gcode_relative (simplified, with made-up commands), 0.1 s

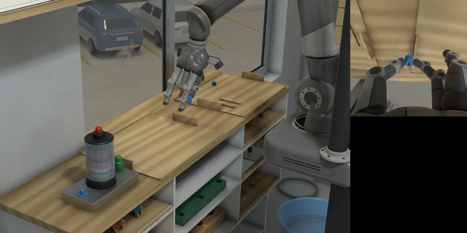R 515 11 108, 15 0 -99, -4 100 0, 18, tips 0 -20 175, 30 94 177, 0 21 177, -30 95 176. Base. Camera -487 1555 812, 52 -76 -39, -82 -57 1

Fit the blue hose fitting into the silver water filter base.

G91 G1 X-9.8 Y19.8 Z0.8 A-0.3 B-0.4 C0.7 S3.1
